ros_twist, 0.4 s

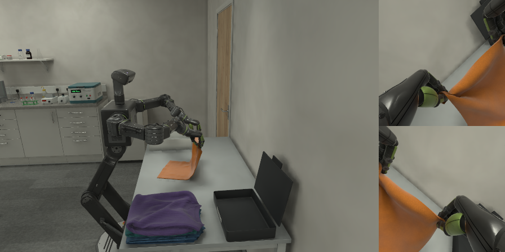R 526 -114 242, 28 5 -96, 95 16 29, 0, tips 13 40 124, 22 51 126, 2 49 125, -12 47 121, -27 49 110. L 526 105 240, 27 -5 -96, -94 19 -28, 0, tips 14 -41 125, 22 -52 126, 4 -49 127, -13 -47 122, -27 -48 109. Base. Camera 421 -1646 852, 3 95 -30, 100 -3 -2

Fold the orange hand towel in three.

right_twist: {linear: {x: 0.102, y: -0.004, z: -0.106}, angular: {x: 0.02, y: -0.17, z: -0.02}}
right_gripper: {position: 0.000}
right_thumb: {thumb_x: 0.000, thumb_y: 0.000, thumb_z: 0.000}
right_index: {index_x: 0.000, index_y: 0.000, index_z: 0.000}
right_middle: {middle_x: 0.000, middle_y: 0.000, middle_z: 0.000}
right_ring: {ring_x: 0.000, ring_y: 0.000, ring_z: 0.000}
right_little: {little_x: 0.000, little_y: 0.000, little_z: 0.000}
left_twist: {linear: {x: 0.097, y: -0.002, z: -0.107}, angular: {x: -0.05, y: -0.17, z: -0.01}}
left_gripper: {position: 0.001}
left_thumb: {thumb_x: 0.000, thumb_y: 0.000, thumb_z: 0.000}
left_index: {index_x: 0.000, index_y: 0.000, index_z: 0.000}
left_middle: {middle_x: 0.000, middle_y: 0.000, middle_z: 0.000}
left_ring: {ring_x: 0.000, ring_y: 0.000, ring_z: 0.000}
left_little: {little_x: 0.000, little_y: 0.000, little_z: 0.000}
cmd_vel: {linear: {x: 0.000, y: 0.000}, angular: {z: 0.000}}
